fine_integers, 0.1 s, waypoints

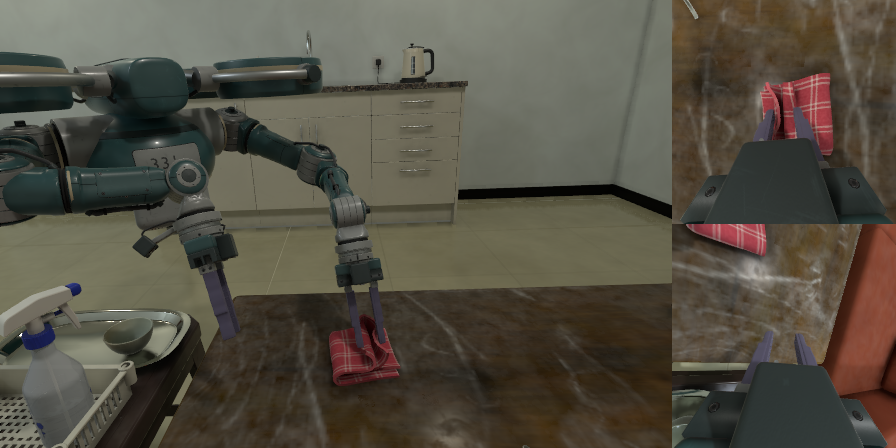R 427 -67 136, 45 -6 -89, 73 -55 41, 31. L 512 149 43, 41 -20 -89, -60 -79 -10, 27. Camera 892 -282 468, -68 65 -34, 70 72 -4
42702,-6731,13628,24922,13123,5525,3149,51160,14888,4265,28296,-9913,7173,2739

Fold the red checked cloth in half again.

42721,-6719,13631,24922,13125,5535,3149,51538,15309,4262,28244,-9907,7162,3826
